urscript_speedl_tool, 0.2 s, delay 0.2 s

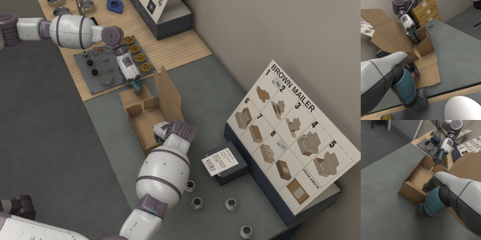R -66 1173 717, 3 100 -3, -44 5 90, 3, tips 22 47 152, 31 70 153, 5 70 153. L -216 1193 1032, 9 99 -11, -60 14 78, 29, tips 24 -24 133, 24 -92 135, 8 -54 93. Base. Camera 1201, 0 81 59, 100 0 0

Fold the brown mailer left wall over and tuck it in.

speedl(in_tool([0.001, -0.049, -0.003, 0.00, 0.00, 0.00]), a=5) # right
rq_move(255) # right
set_thumb([0.000, 0.000, 0.000]) # right
set_index([0.000, 0.000, 0.000]) # right
set_middle([0.000, 0.000, 0.000]) # right
speedl(in_tool([-0.021, -0.058, 0.003, 0.02, 0.01, 0.08]), a=5) # left
rq_move(191) # left
set_thumb([0.000, 0.000, 0.000]) # left
set_index([0.000, 0.000, 0.000]) # left
set_middle([0.000, 0.000, 0.000]) # left
set_base([0.000, 0.000, 0.00])
